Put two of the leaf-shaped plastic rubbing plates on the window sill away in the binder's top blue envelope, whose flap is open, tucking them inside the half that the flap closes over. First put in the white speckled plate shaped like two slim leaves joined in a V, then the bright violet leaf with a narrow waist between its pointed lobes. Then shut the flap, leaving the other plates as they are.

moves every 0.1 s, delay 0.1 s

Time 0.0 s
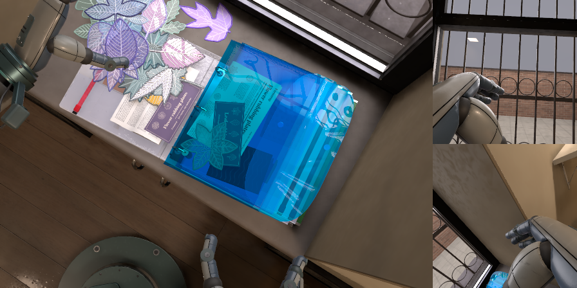C579 R512633239517538591598507479093t515490622i521603619m504605623r487605619l472601598e498607118 L468629315585546525492559419093t515510622i521397619m504395623r487394619l472398598e354674281

hold
R500502500 L500502500
R500506500e500506500 L500506500e500506500
R500511500e500512500 L500511500e500511500
R500516500e500517500 L500516500e501517501
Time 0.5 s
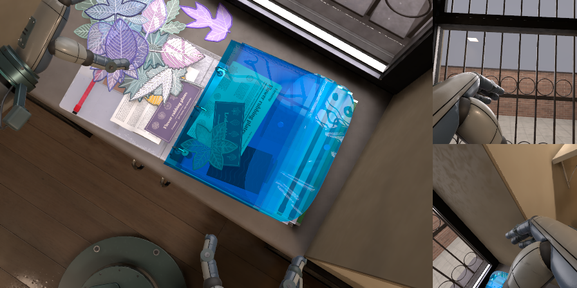C579 R512635239517538591598507479093t515490622i521603619m504605623r487605619l472601598e498608118 L468631315585546525492559419093t515510622i521397619m504395623r487394619l472398598e354675281

R500521500e500520500 L500521500e500520500
R500525500e501522501 L500525500e499523498
R500526500e501521501 L500526500e498523498
R500523500e500520501 L500522500e499521499
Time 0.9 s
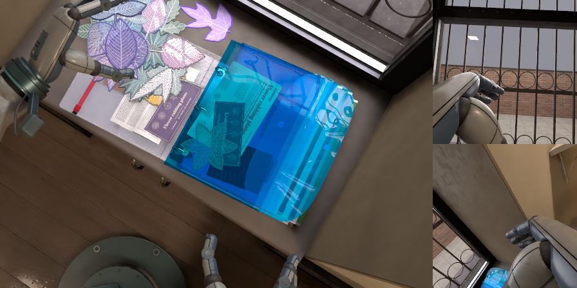C579 R512645239517538591598506479093t515490622i521603619m504605623r487605619l472601598e498617118 L468641315585546525492559419093t515510622i521397619m504395623r487394619l472398598e354684281

R500520500e500520500 L500520500e500520500
R500518500e500520500 L500518500e501519501
R500519500e500520500 L500519500e500519501
R500521500e500521500 L500521500e500521500
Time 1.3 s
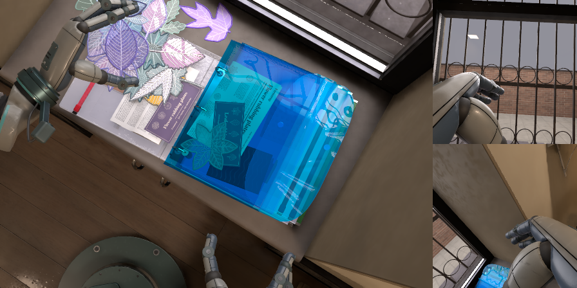C579 R512654239517538591598507479093t515490622i521603619m504605623r487605619l472601598e498626118 L468649315585546525492559419093t515510622i521397619m504395623r487394619l472398598e354693281

R500521500e500521500 L500522500e500521500
R500520500e500520500 L500520500e501520501
R500520500e500520500 L500520500e501520501
R500520500e500520500 L500520500e500520500
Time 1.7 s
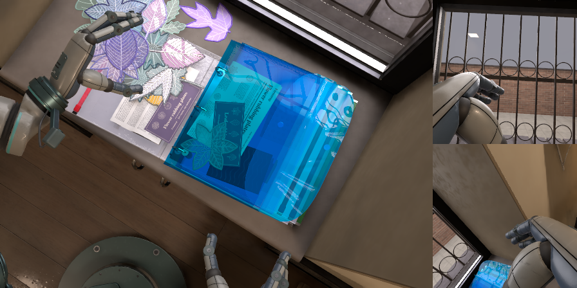C579 R512663239517538591598507479093t515490622i521603619m504605623r487605619l472601598e498635118 L468659315585546525492559419093t515510622i521397619m504395623r487394619l472398598e354702281

R500520500e500520500 L500520500e500520500
R500520500e500520500 L500519500e500520501
R500520500e500520500 L500519500e500520501
R500519500e500520500 L500520500e500520501
